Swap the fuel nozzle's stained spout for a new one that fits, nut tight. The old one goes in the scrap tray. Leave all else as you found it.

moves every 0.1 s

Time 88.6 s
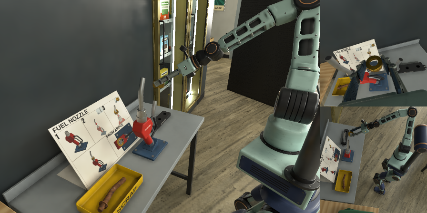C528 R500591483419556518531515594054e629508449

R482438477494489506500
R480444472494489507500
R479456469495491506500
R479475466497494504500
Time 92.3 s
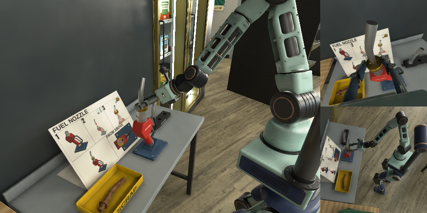C528 R481607451428558537546501589054e589500432

R500502499
R500503500
R501503500
R501503500
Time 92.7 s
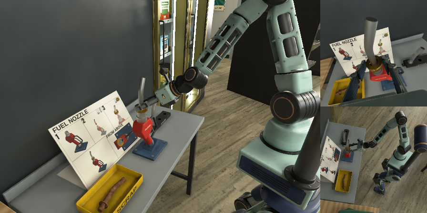C528 R481609451428559537546501589054e589501433

R500503500
R500503500
R500503500
R500502499
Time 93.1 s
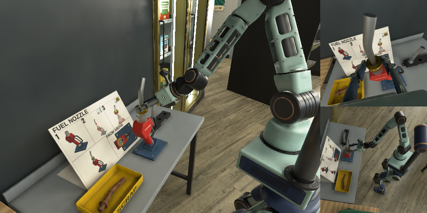C528 R481610451428558537546501589054e588502435

R500500500
hold
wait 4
R500500499500504499500
R500500499500509499500
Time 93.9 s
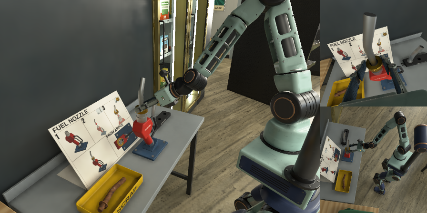C528 R481610451430559540550500587054e587502434

R499500499500517500500
R498500499501525500500
R497499499501533500500
R496499499500538501500
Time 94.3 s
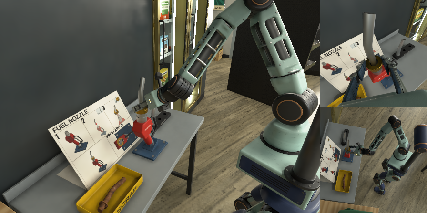C528 R480610450454559566582500558054e573505429

R496499500500540501500e445533498
R496499500501540501500e445538496
R496499501501539501500e449541492
R496499501501539501500
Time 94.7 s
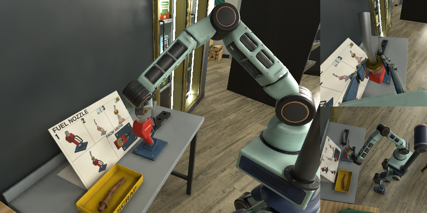C528 R479610449502559580600499498054e549522427

R497499500501535501500
R498499500501527501500
R499499500501518501500e482519484
R499498500501511501500e490508483
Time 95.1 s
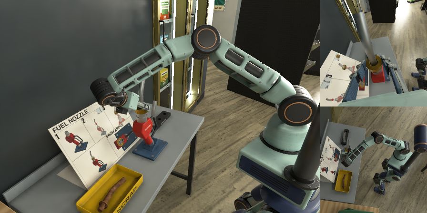C528 R478610449532559574592499461054e535536421

R500498499501505501500
R500498499
hold
hold
R501500500501493501519
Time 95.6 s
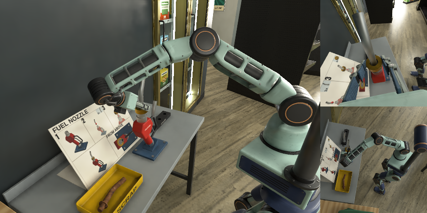C528 R478610450534559573591499459054e534538419

R502501500501486501500
R502501501501474501500
R502501502501463501500
R504500502500456500500
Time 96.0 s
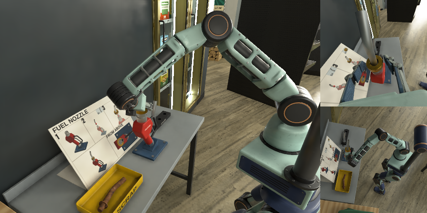C528 R478611450505558582600500494073e545524421

R504500501499453500500
R504500501499453500500
R503501501499454500500
R504502500499458499500
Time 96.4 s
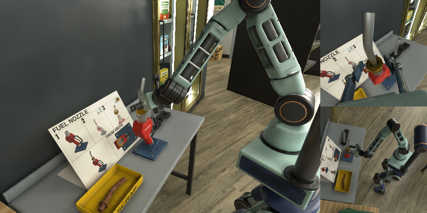C528 R480610451450557565579501561073e570504423

R503502500499466499500e541485509
R501502501499470500500
R501502501499471500500
R500501501500472500500
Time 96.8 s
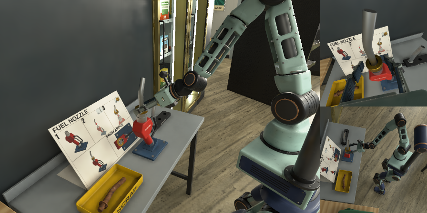C528 R481611451426558534542500591073e586500429

R500501501500471500500
R499500502499471500500
R499498503499471501500
R497496504499471502500
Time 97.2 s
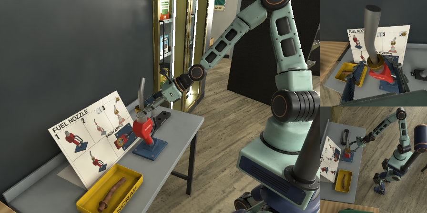C528 R482612450420560500500500600073e601509453

R497496506500472502500
R497497507500472502500e535578563
R497499507500468501500e515578550
R497500505499461501500e488568536
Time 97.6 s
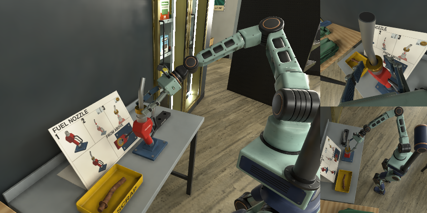C528 R481612453427560466457499590073e615540479

R497501503499458500500e461549521
R496500501499457501500
R496500500499462500500
R498502500499472500500
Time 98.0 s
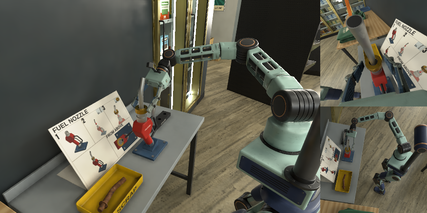C528 R481612454460558429413500549073e594559485

R499501498500483500500
R499500498
hold
hold
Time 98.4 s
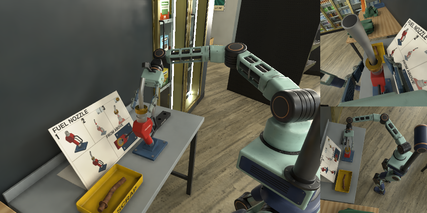C528 R481612454471558424406500535073e585562484

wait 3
R499500500
hold
R499500500
hold
hold
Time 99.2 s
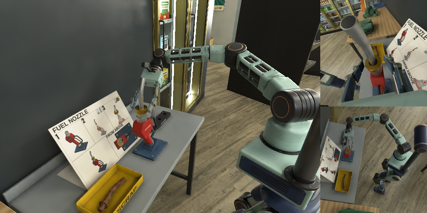C528 R480612454471558424406500535073e585562484

R500500501500498500467
hold
R500500500500503500500
R501500499500511500500
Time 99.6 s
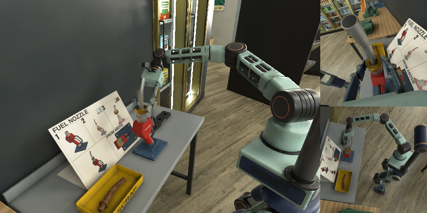C528 R481612454470558425407500538054e585562484

R500499499500523500500
R500499499500533500500
R500499498500539500500e558461493
R500499497500541500500
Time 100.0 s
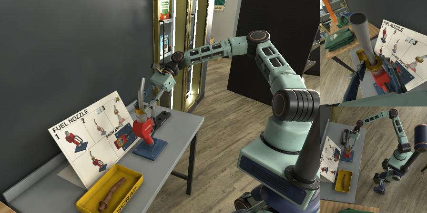C528 R481612453436558449438500578054e607550484

R500499496500540500500
R499499496500539500500
R499500495500539499500
R499500494499538499500
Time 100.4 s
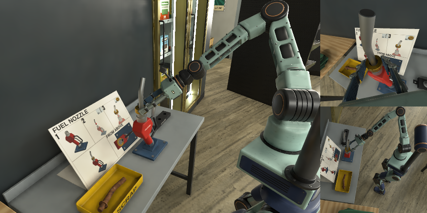C528 R481612452419558497496500600054e609521466

R498501495499535499500
R498501496499532499500
R498500497499531499500
R497500497499532500500
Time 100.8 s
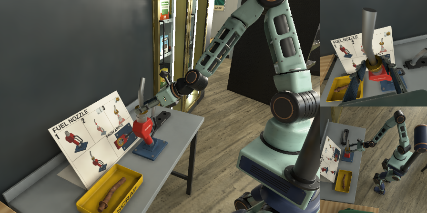C528 R481612451428558537546500589054e588503438

R497500498500533500500
R497499499500536501500
R496499499500537501500
R496499499500539501500
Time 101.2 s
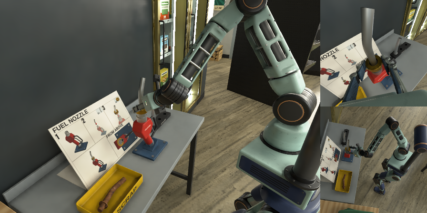C528 R480612450460559570586499550054e568508429

R496499499500539501500e447535495
R496499499500540501500e448540493
R496499500501539501500e452543490
R496499499501537501500
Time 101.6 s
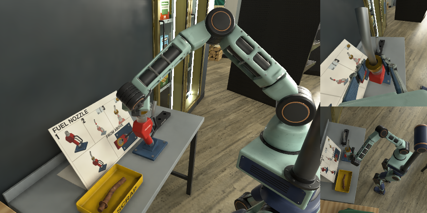C528 R479612450508559580600499490054e546525426

R496499499501534501500
R497500499501524501500e476529485
R498500499501513501519
R499500498501498501500e500496494
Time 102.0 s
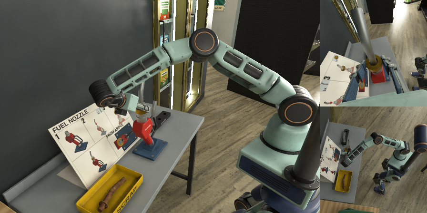C528 R478612450533559574592499460058e534539421

R500500499501486501500e513478499
R502499501501472501500
R503499502500462500500
R504499501499455500500
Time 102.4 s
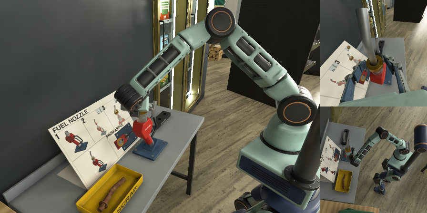C528 R478611450496558582600500505073e545524422

R504500501499453500500
R504501501500453500500
R503502500499454500500e560466508
R504502500499459499500
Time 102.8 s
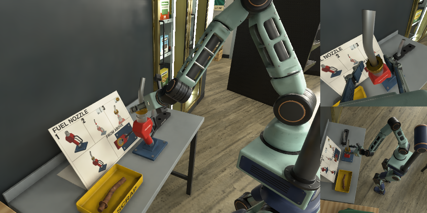C528 R480611451444557560574500568073e570505426

R504502500499465499500
R501502500499469499500
R500501501499470499500
R500501501499470500500
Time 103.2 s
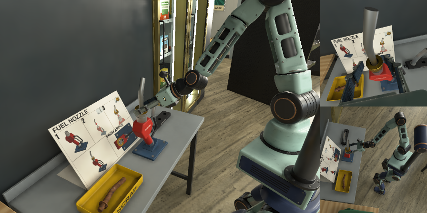C528 R481612451424559528535499594073e586501431

R500501501499470500500
R498499502499470501500
R498497504499470502500
R497496506500470502500
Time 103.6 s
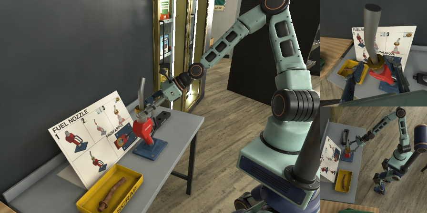C528 R482613451420560492490500600073e604513457

R497496507500470502500e541577570
R497498508499467501500e524580557
R496499506499462501500e497572541
R496500504499458501500e468554526
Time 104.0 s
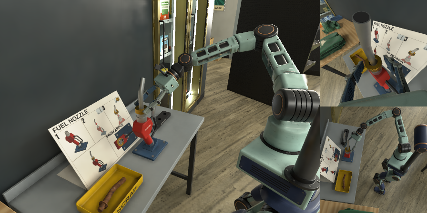C528 R481612453435559453441500581073e613543481

R496500502499457501500e446540514
R496500500499459501500e435535505
R497501500499469500500e443529499
R498501500500480499467
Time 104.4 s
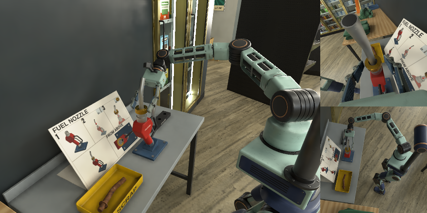C528 R480612454468558425408500540073e589558484

R499500499500489499500
hold
R499500499500504500500
R499500499500512501500
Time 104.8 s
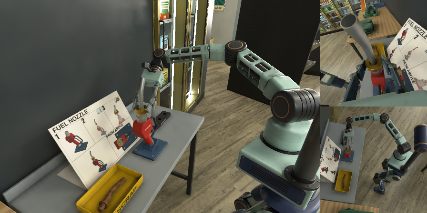C528 R481612454469558425407500538054e585560483

R500499499500523500500
R500499499500533500500e558471501
R500499498500539500500
R500499498500539500500
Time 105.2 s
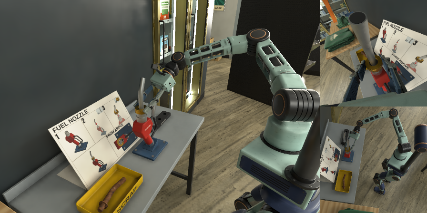C528 R481612453436558449438500578054e606548483

R500499497500540500500
R500499496500539500500
R499500495500539499500
R499500495499539499500
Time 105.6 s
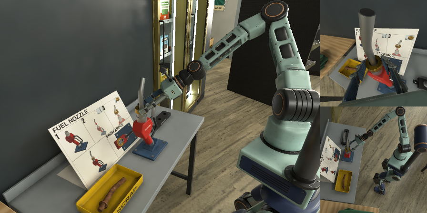C528 R481612452418558497496500600054e609521467

R499501495499536499500e451448435
R498501496499534499500e447461435
R498500497499533499500e451478446
R498500497499534500500
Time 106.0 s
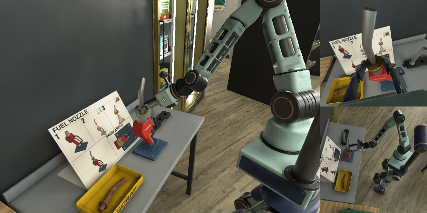C528 R481612451429558539548500588054e588504440

R497500498499535500500
R497499498499538501500
R497499499500538501500e448526494
R496499499500538501500
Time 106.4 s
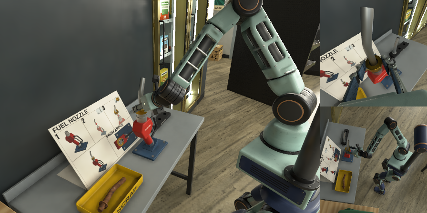C528 R480612450463559572589499546054e566510432

R496499499500539501500
R496499499500540501500
R496499499501538501500
R496499499501537501500
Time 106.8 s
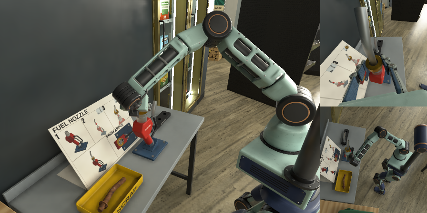C528 R479612450511559580599499486054e544527427

R497500499501531500500
R497500499501521500500e478525482
R498500498501510500500
hold
